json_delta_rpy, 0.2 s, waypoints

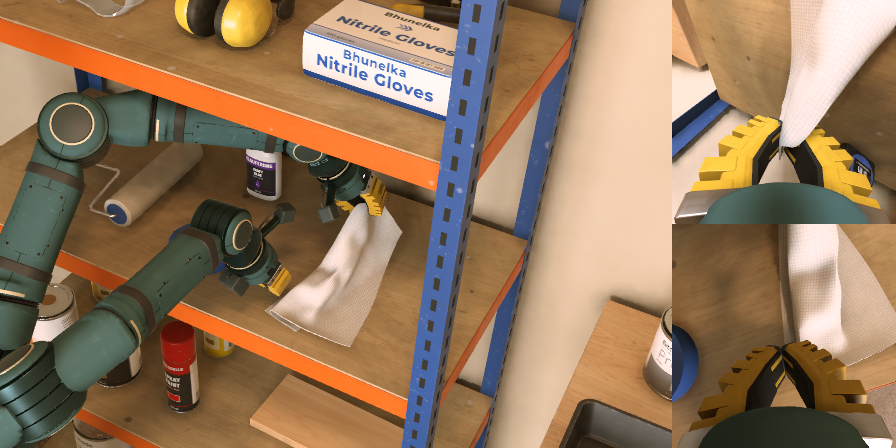R 289 555 1005, 11 51 -85, 98 -18 2, 0. L 361 740 1060, 36 43 -83, -92 1 -40, 4. Camera 859 -380 2006, -35 70 -63, 88 47 4

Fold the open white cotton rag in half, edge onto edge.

{"right": {"position": {"x": -6.5, "y": 4.0, "z": -26.0}, "rotation": {"roll": 0.8, "pitch": 0.5, "yaw": 0.0}}, "left": {"position": {"x": 0.1, "y": 0.0, "z": 0.0}, "grip": 0.07}}
